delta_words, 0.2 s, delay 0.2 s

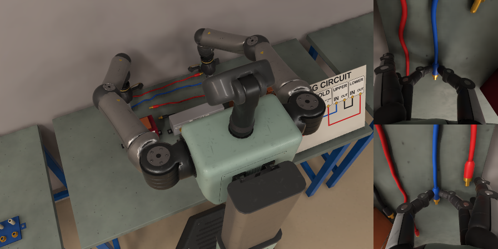R 62 1353 1140, 8 100 3, -31 0 95, 7, tips 0 -12 144, 23 82 143, 0 13 146, -23 82 143. L -342 1352 974, -8 100 -4, 46 0 -89, 7, tips 0 12 144, 23 -87 141, 0 -12 146, -23 -84 143. Base. Camera 1372, -3 84 54, 100 4 0

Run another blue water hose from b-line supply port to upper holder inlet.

R up 20 near 2 ccw 1 close 7t500511495i500500500m500481492r500500500 L right 1 up 19 away 1 cw 2 close 7t500479489i500501500m500530483r500494496 B500500500
